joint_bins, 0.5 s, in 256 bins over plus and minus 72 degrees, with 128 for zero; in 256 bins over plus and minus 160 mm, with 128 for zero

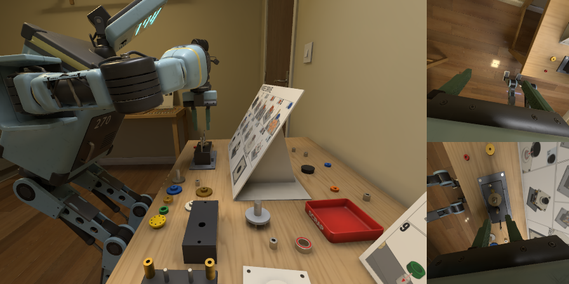R joints 125 25 -80 102 -87 100 -12, 486 -75 136, 0 0 -100, 100 0 0, 32. L joints 136 66 -74 109 105 -114 47, 448 363 248, 0 0 -100, 0 -100 0, 110. Torso joints 306. Base. Camera 570 -757 297, -6 95 -30, 100 5 -5

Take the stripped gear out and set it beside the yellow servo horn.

123 120 124 124 121 123 131 75 128 128 128 128 128 128 128 255 128 128 128 128
